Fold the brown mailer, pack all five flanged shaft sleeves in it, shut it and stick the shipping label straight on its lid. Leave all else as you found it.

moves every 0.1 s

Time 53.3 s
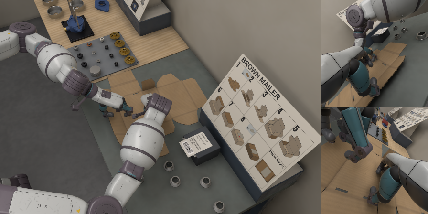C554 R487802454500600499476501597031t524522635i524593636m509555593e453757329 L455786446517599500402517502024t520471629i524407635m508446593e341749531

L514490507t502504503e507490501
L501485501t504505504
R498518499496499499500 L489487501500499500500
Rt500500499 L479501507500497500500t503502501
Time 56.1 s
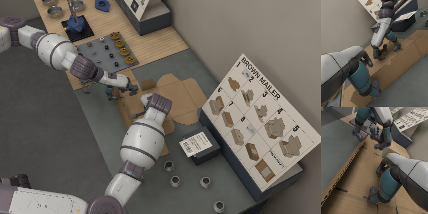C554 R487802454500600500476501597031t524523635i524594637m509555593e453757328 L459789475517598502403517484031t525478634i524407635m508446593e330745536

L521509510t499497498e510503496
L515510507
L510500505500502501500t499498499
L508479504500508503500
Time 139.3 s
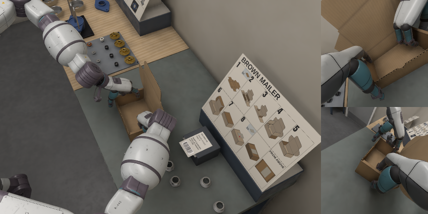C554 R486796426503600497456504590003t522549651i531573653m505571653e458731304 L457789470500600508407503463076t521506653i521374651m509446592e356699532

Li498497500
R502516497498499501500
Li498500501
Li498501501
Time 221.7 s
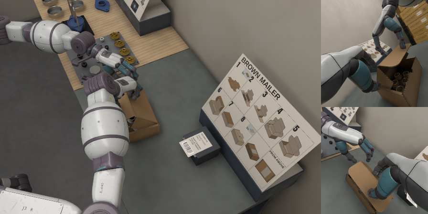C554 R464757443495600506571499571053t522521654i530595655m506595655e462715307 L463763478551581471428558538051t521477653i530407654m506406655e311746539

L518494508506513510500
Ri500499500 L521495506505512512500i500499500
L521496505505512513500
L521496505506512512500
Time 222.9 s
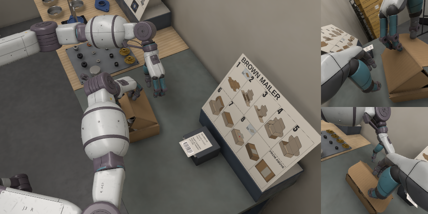C554 R464758443494600506571500571051t521522654i530594655m506595655e462715307 L492771470494598483449512585052t521478653i530406654m506406655e376735513

L505536482503504502500e512510486
Rt500500499 L495529488e497511499
L490517493
R500501500501500499500i500500499 L490507495
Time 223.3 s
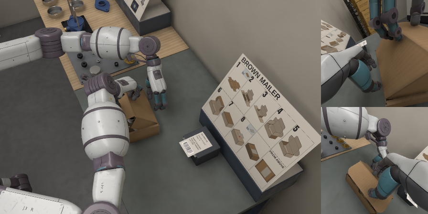C554 R464758444494600506571500571051t521522653i530594655m506595655e462715307 L492784464491599486452508588052t521478653i530406654m506406655e378739510

R501506499506500494500t500499500 L494502497
R503511499511501490500 L498501499
R506513499514502488500
R509513500514502487500e492522480
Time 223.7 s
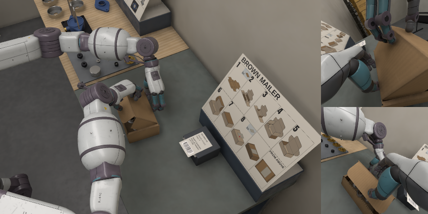C554 R466761444507598519571481568053t521521653i530594654m506595655e459721301 L490784463492599486452508587052t520478653i530406654m506406655e376740511

R511512502513501487500t500501500 Lt503500500
R510512502512501488500
R500519498511501490500
R490526493510501492500t500502500 Li500500501
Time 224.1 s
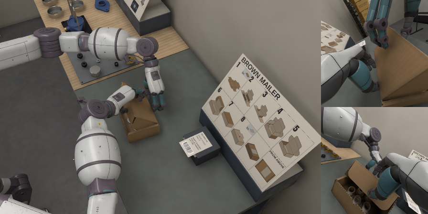C554 R469766445524591535566459562053t522520653i530594654m506595655e455732294 L490784463492599486452508588052t520478653i530406654m506406655e376740511

R486525492508501493500t499503500e488528487 Lt504501501
R487519494t499502500i500500501
R491511496497500503500t499504500i500497500m500499500
R493505498490499509500 Lt504500500i500500499
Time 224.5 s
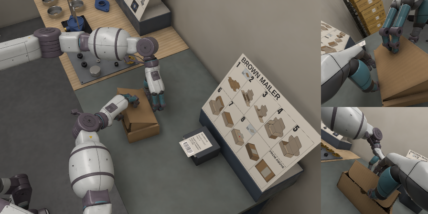C554 R464774442528588539565453559056t522520653i530598655m506595655e452739291 L490784463492599486452508588053t521479654i530406655m506406655e377740511

R495502499486498511500t500504500
R495503499484498512500
R495505500484498512500t500498500i500498500m500498500e512475520
R497504500484499511500i500499500
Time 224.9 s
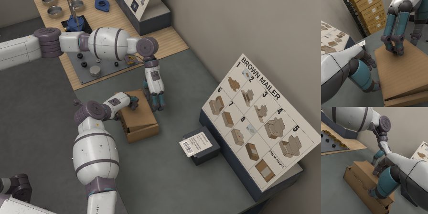C554 R461775441511597520570478568051t522524653i530594654m506596655e457729298 L490785463491599486452508587053t524479653i530406654m506406655e376740511

R498505501484499511500 Lt500499500
R499506502483499511500m500496499
R500508503483499510500 Lt499499500
R501509503485500510500
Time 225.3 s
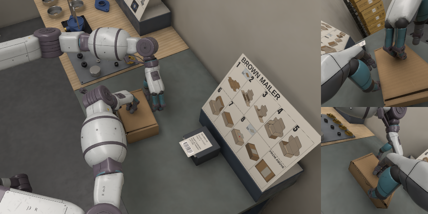C554 R460778441495600496570506571052t521522653i530595654m506594654e461723309 L490785463491599486452508587052t523478653i530406654m506406655e376740511

R501506502491500507500 Lt498500500
Rm500501500
hold
R499505499499500500500i501500501
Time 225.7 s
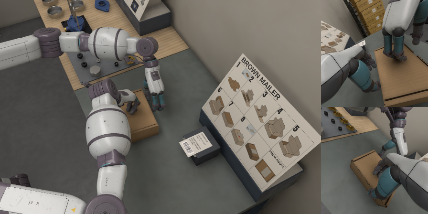C554 R460778441489599489570515570052t521522653i530595654m506593654e462722313 L490785463492599486452508587052t522478653i530406654m506406655e376740511

hold
hold
L501501501
L501501501
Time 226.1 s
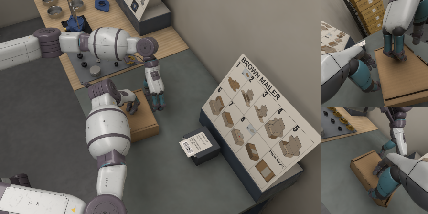C554 R460778441489599489570515570052t521522653i530594655m506594654e462722313 L490785463492599486452508587052t522478653i530406654m506406655e376740511

hold
hold
R497493498e501492501 L507491503
R495479497 L511480506
R499462496500500499500 L506466507
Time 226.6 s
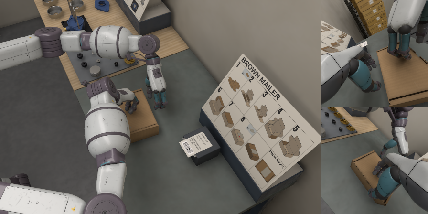C554 R459774440489599489570516570052t521522653i530594655m506594654e463719313 L493780464492599486452509587052t522478653i530406654m506406655e379738510

R505456491502501497500t500502500i499497500m500499501 L494460509501498499500t500498500i500501501m500502500
R518467480505503493500t500505500i499494500m500496501e496485472 L478467517502495498500t500495500i500504501m500506500e473486527
R530485470508505489500i500494500m500495500e491495455 L464482527502492497500t500495500i500505500e456493537
R537496465510506487500t500505500i500496500m500495500e487503447 L458490531502491497500t500499500i500502500m500501500
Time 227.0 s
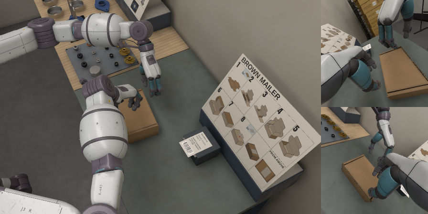C554 R466761432499600496574504568044t521525653i530589655m506591655e460713302 L485767472496599488446508584044t522474653i530409655m506411655e369732520

R539500465511506486500t500502499i500497499m500498499e484507446 L458494532502491497500t500492499i500506499m500503499
R539502464511506486500t501510498i500492498m500496499e481509449 L458495531502491498500t500499500i500502500m500501500
R538502464511506486500t500501500i500499500m500499500 L458494531502492498500t500497499i500503499m500502499
R537502465511506486500t500504500i500497500m500498500 L459494530501492497500t500502500i500499500m500499500
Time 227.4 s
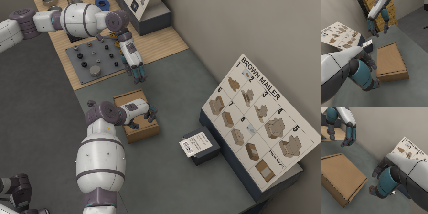C554 R484761417520597511577477559032t522532652i530583654m506587654e452717280 L467764486502600492436508576038t522471653i530413654m506412654e345732535

R537502465511506486500t499497501i500504501m500501500 L462495529501492498500
R538502465511507486500e476508461 L470497523501494499500e460493513
R538503465511507486500m500501500e477506466 L479498515501496499500
R538504466511506486500e477508468 L490499508
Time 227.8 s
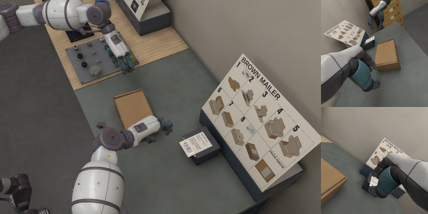C554 R500760402541588522575453546037t521530653i530587655m506587654e441720263 L454762497506600494429509570040t522472653i530412654m506412654e327730541

R536505468510505487500t500499500e479509473
R528504475507504490500e485507482
R519503484505503493500e491505490
R510501492503502495500
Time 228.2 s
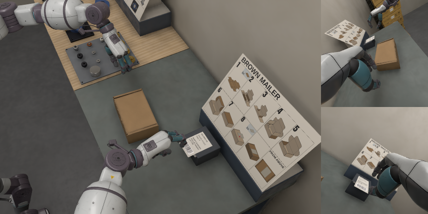C554 R513761391555578528570438536038t521529653i530587655m506588654e434723255 L453762497506600494429508570040t522472653i530412654m506412654e326729542

hold
hold
hold
hold
hold
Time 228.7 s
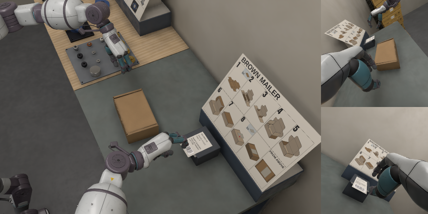C554 R514761390557577528569436535038t521529653i530587655m506588654e434724254 L453762497506600494429508570040t522472653i530412654m506412654e326729541

hold
L499500499
hold
hold
hold
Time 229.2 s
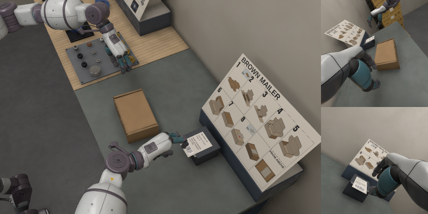C554 R514761390557577528569436535038t521529653i530587655m506588654e434724254 L453762497506600494429508570040t522472653i530412654m506412654e326729542

R501509504
R501519509
R502530513
R505535514e508517515
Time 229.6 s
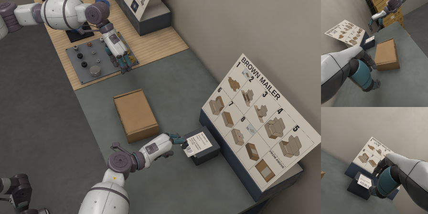C554 R514771394557577528569436535038t521529653i530587655m506588654e436728258 L453762497506600494429508570040t522472653i530412654m506412654e326729542

R510536514e509516517
R517530512
R520518511
R520505511
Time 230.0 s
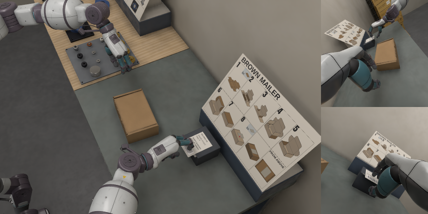C554 R522781399557577528569436535038t521529653i530587655m506588654e440734265 L453762497506600494429508570040t522472653i530412654m506412654e326730542

R517498509
R511498506
R506499502
hold
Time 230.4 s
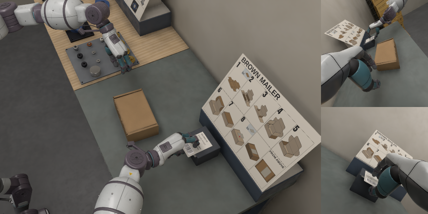C554 R527781401557577528569436535038t521529653i530587655m506588654e442735269 L453762497506600494429508570040t522472653i530412654m506412654e326730542

hold
Rt500501500i500498500m500499500
Rt500505500i500495500m500496500
Ri500495500
Rt500504500i500494500m500496500
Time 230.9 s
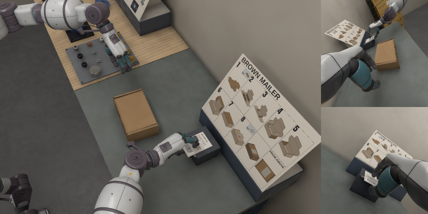C554 R526781401557577528568436535031t522532653i530583655m506584654e442735269 L453762497506600494429508570040t522472653i530412654m506411654e326730542

Rt500503500i500494500m500496500
Rt500503500i500494500m500496500
Rt500503500i500494500m500496500
Rt500504500i500494500m500496500
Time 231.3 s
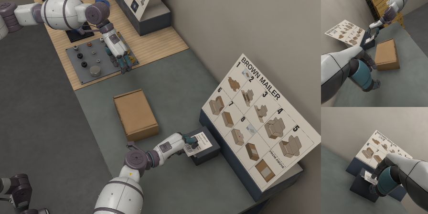C554 R526781401557577528568436535022t522536653i530576655m506580654e442735269 L453762497506600494429508570040t522472653i530412654m506411654e326730542

Rt500504500i500494500m500496500
Rt500504500i500494500m500496500
Rt500504500i500494499m500496500
Rt500504500i500494499m500496500
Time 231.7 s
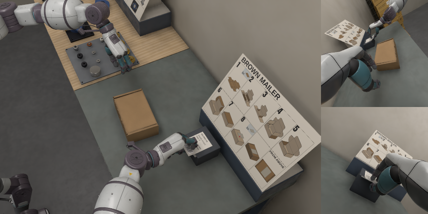C554 R526781401557577528568436535011t522540653i530569655m506575654e442735269 L453762497506600494429508570040t522472653i530412654m506411654e326730542

Rt499504500i500497500m500496500
Rt500505500i500499500m500495500
Rt500505500m500495500
Rt500501500i500500499m500495500
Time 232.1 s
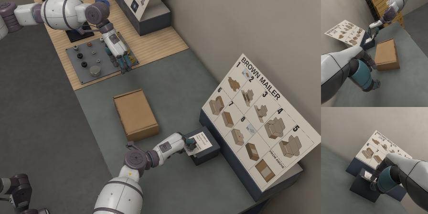C554 R526780401558577528568436535005t522544654i530568655m506569654e442735268 L453762497506600494429508570040t522472653i530412654m506411654e326730542

R501501501m500495500
Rt500504499i500496499m500500499
Rt501510497i500493498m500499498
hold
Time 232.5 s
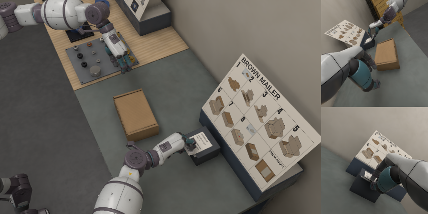C554 R526780401558577528568436535002t521545653i530567655m506568654e442735269 L453762497506600494429508570040t522472653i530412654m506411654e326730542

Ri499493498m500498499
Rt501507498i499492497m500497499
Ri499491497
Rt501508498
Rt501509498m501497499
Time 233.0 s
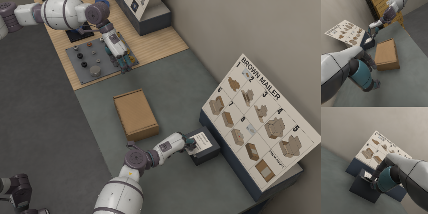C554 R526780401558577528568436535000t521547653i530566655m505567653e442735269 L453762497506600494429508570040t522472653i530412654m506412654e326730542

R500502500t501510497i500490496
R501499501t501511497i500489496
R502496501t501511496i500488495m500496498
R501490501t502512496i499487495m500495498e502492500
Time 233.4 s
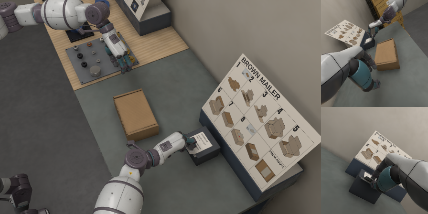C554 R527779402558577528568436535000t521549652i530566655m506567653e442735269 L453762497506600494429508570040t522472653i530412654m506411654e326730542

R501484501t501513496i499487495e502489498
R500477500t502513495e502488498
R499473499t502514495i499488495
R499462500t502516495i499487495m500495498
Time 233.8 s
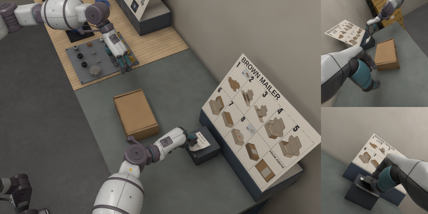C554 R527770402558577528568436535000t521549652i530564654m506566654e443730268 L453762497506600494429508570040t522472653i530412654m506411654e326730542

R496457503t502517494i499486494
R485463512m501494498e506486506
R473476523500501500500t503519493i499485493m501493497e510493514
R465488530500502500500e512502521
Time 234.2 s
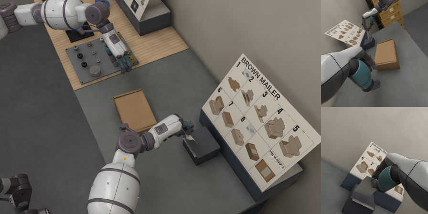C554 R521755407558577528569436534000t521549652i529564654m506566654e445725270 L453762497506600494429508570040t522472653i530412654m506411654e326730542

R462497532e513507527
R461499533500502500500e514509531
R460500533500502500500e514511535
R460498533500502500500e513511537
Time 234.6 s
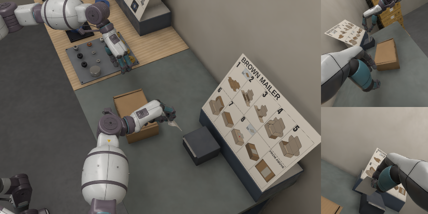C554 R504754422558577527570436532000t521549652i528564654m506566654e451729282 L453762497506600494429508570040t522472653i530412654m506411654e326730542

R461499532499502500500e513511540
R461499533499502500500e513509543
R460500533e511510545
R461499533500502500500e509511548
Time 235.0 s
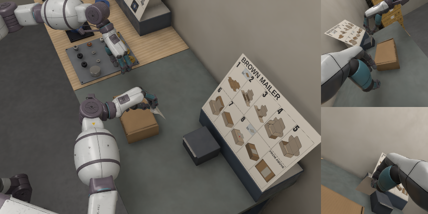C554 R487753436559577525570436531000t521549652i528564654m506566654e457733300 L453762497506600494429508570040t522472653i530412654m506411654e326729542

R462501532e507511549
R465502529500502500500e505510546
R471504523e502510539
R483509514e499510523
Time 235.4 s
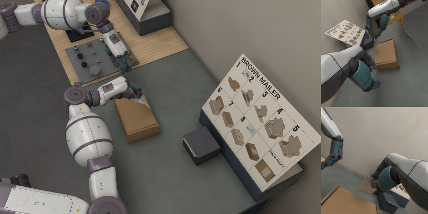C554 R473754449560577524571436529000t521549652i528564654m506566654e460738319 L453762497506600494429508570040t522472653i530412654m506411654e326730542

R494512505e498507508
R500509500
hold
hold
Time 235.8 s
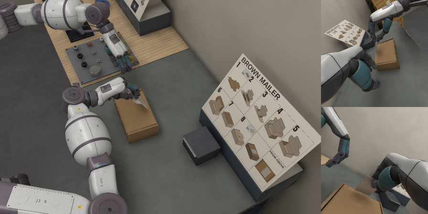C554 R471757450560577524571436529000t521549652i528564654m506566654e459740321 L453762497506600494429508570040t522472653i530412654m506411654e326729542

hold
R504501501501506501500t503519493i501484493 L509502494502503501500
R508502501503511502500 L518504488504507503500
R507504501502509502500 L523506485505509504500
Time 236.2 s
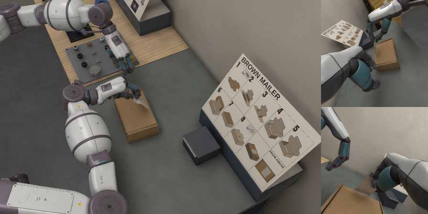C554 R473757451560577521574436521000t521549652i529563654m506566654e459742325 L456763495504600496432505573040t522472653i530412654m506411654e332730540

R503505500 L523506485506509504500
R500503500 L522506484506509504500
R498502500500500499500 L521504484506510504500
R496506499 L521505484506510504500
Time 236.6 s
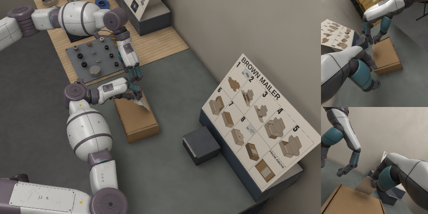C554 R473759450561577519575437519000t521549652i530563654m506566654e458744327 L466766488498600505444495583040t522472653i530412654m506411654e349729533

R494511497e499503498 L522506484505509504500e536493483
R490514495e498505497 L522506485505509504500e535492482
R487515494e497508498 L520505486505509503500e533493482
R486518494e496511498 L512503491504505502500
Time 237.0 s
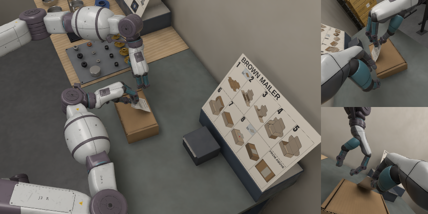C554 R469765449561577519575436519000t521549653i530563654m506566654e457746326 L475768482493599513457486589040t522472653i530412654m506411654e364726525

R487520495e496512498 L504501497
R490520497e496511498
R493520499e496510498
R497517499e497508498
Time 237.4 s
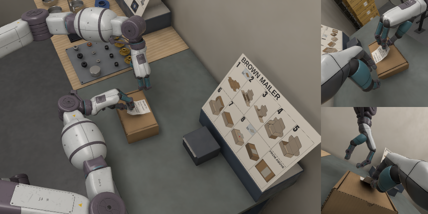C554 R465773447561577519575436519000t521549653i530563654m506566654e456751325 L476768481493599514458484589040t522472653i530412654m506411654e366726524

R499513499e498506499
R499507499
hold
hold
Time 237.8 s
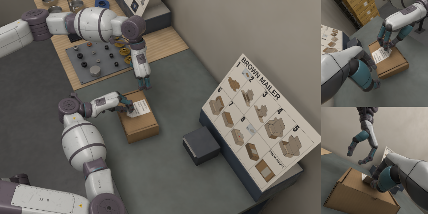C554 R464777447561577519575436519000t521549653i530563654m506566654e455753325 L476768481493599514458484589040t522472653i530412654m506411654e366726524

hold
Rt502513495i499488495m500497498 L500502487
Rt501509497i500491496m500498499 L501504474
Rt501507498i500493497m500499499 L501507461
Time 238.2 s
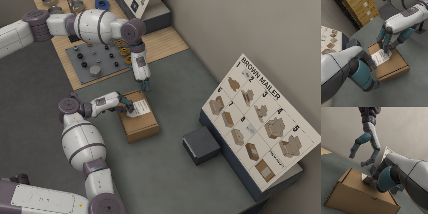C554 R464777447561577519575436519000t521549652i529563654m506566654e455753325 L476769476493599514457484589040t522472653i530412654m506411654e367727523

Rt501505499i500494498 L501510456
Rt501504499i499496498m500498499 L501520465e507509493
Rt501503499i500497499 L500527481e502511496
R501500500t500501500i500499500m500499500 L499525493e498512498
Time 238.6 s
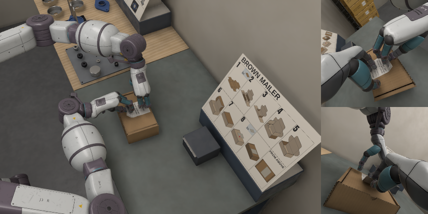C554 R464777447561577519575436519000t522548653i530564654m506567654e455753325 L476777461493599515457484589039t522472653i530414654m506412654e370731520

Rt499500500i501500500m500501500 L499519499e497509499
R502499501 L498518501
R504499502t500500499i500501499m500502500 L498518502i500493502m500496502
R505498502t500499499i500502500m500502500 Li501491503
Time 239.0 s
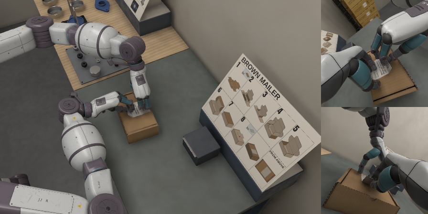C554 R465776447561577519575436519000t522546653i531564654m506568654e455752325 L476778460494599513457486589035t522472653i529418652m506416653e370732520

R505498501t500497499i500504500m500504500 L498517503i501490503m500494503
R504498501t499493499i500509500m500507500 L498517503502501502500i501488503m500493503
R504498501t499490500i500511500m500509500 Li501487503m500492503
R502498501t499491500i499509501 Li501486504m500492504
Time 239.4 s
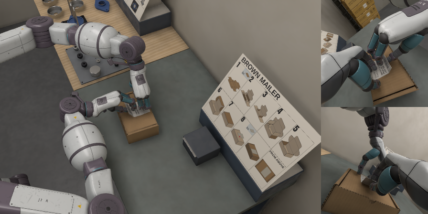C554 R466775447561577519575436519014t522539653i531573654m506575654e455752325 L476778460495599512457487589036t522472653i529417653m506415653e370732520

R500498500t499493501 Li501485504m500491504
R499499500t499497500 Li501484504m500491504
R499500500i500501500 Li502483503m500491503
R499500500t500501500 Li502483503m500491503
